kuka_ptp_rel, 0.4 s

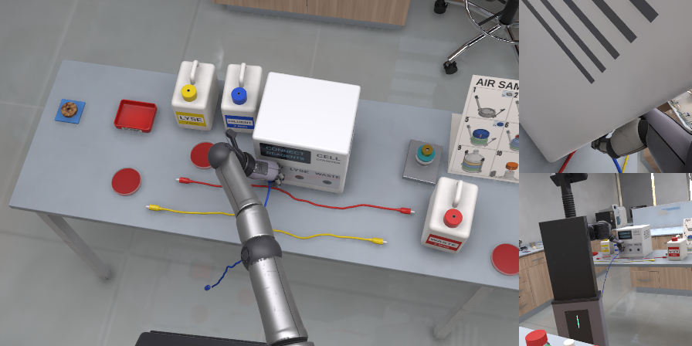R joints 92 2 34 21 105 94 -55, 625 -237 925, 5 -13 -99, -33 -94 10, 10, tips 9 26 105, 15 48 106, 3 48 106, -11 42 101. Torso joints 780. Base. Camera -104 -121 2538, 42 -5 -91, -23 -97 -6

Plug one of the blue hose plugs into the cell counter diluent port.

PTP_REL {A1 -0.13, A2 -0.16, A3 0.17, A4 -0.60, A5 -0.21, A6 0.11, A7 -0.36}
GRIP(0.0)
SET_thumb({thumb_x 0.4, thumb_y 0.8, thumb_z -1.0})
